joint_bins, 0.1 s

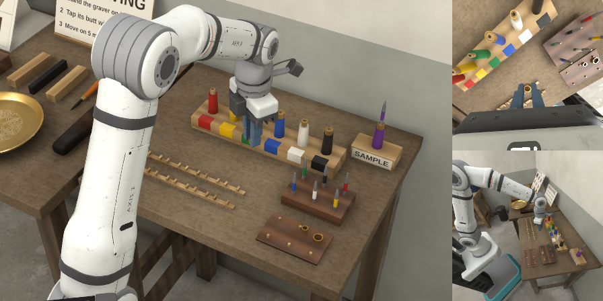R joints 37 20 103 0 57 31, 460 -306 119, -1 0 -100, -93 -36 1, 14. Torso joints 380. Base. Camera -566 -135 1039, 73 -8 -68, -12 -99 -1

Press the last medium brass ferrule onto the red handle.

120 135 115 128 134 121 16 128 128 128 128
